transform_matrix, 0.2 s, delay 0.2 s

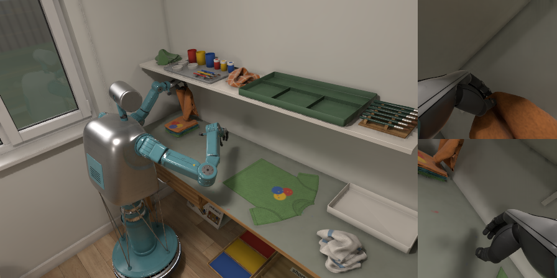R 545 -285 953, 20 8 -98, 92 33 22, 33, tips 15 23 124, 21 70 125, 4 71 125. L 737 264 1114, 69 -6 -72, -72 6 -70, 0, tips 21 -43 122, 22 -59 126, 3 -56 125. Base. Camera -479 -1316 1875, 56 64 -52, 71 -70 -9
right matrix: -0.344 0.917 0.201 0.545 0.939 0.334 0.081 -0.285 0.007 0.217 -0.976 0.953; gripper: 0.033; thumb: 0.015 0.023 0.124; index: 0.021 0.070 0.125; middle: 0.004 0.071 0.125
left matrix: -0.084 -0.716 0.693 0.737 -0.996 0.059 -0.060 0.264 0.003 -0.696 -0.718 1.114; gripper: 0.000; thumb: 0.021 -0.043 0.122; index: 0.022 -0.059 0.126; middle: 0.003 -0.056 0.125
base: 0.000 0.000 0.000

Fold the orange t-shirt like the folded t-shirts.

right matrix: -0.489 0.836 0.248 0.555 0.872 0.463 0.158 -0.226 0.017 0.294 -0.956 0.959; index: 0.021 0.070 0.126
left matrix: -0.116 -0.698 0.707 0.788 -0.993 0.083 -0.082 0.261 -0.001 -0.711 -0.703 1.111; thumb: 0.021 -0.075 0.103; index: 0.019 -0.030 0.111; middle: 0.005 -0.043 0.118
